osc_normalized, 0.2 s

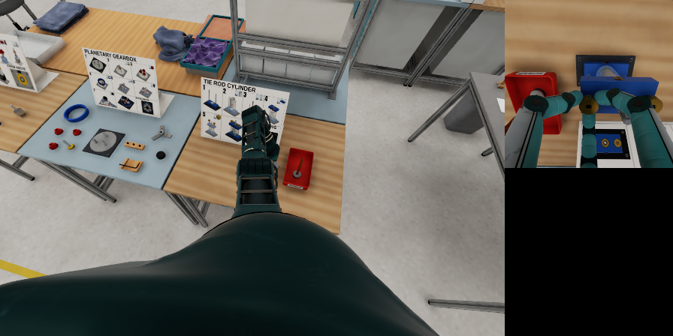R 546 57 957, 0 0 -100, 52 85 0, 19, tips 0 -18 151, 15 9 151, -16 9 151. Base. Camera 95 15 1720, 48 11 -87, 21 -98 0

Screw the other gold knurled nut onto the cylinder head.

[-0.004, -0.001, 0.002, -0.009, 0.001, -0.098, 0.94, 0.000, 0.000, 0.000, 0.000, 0.000, 0.000, 0.000, 0.000, 0.000, 0.000, 0.000, 0.000]
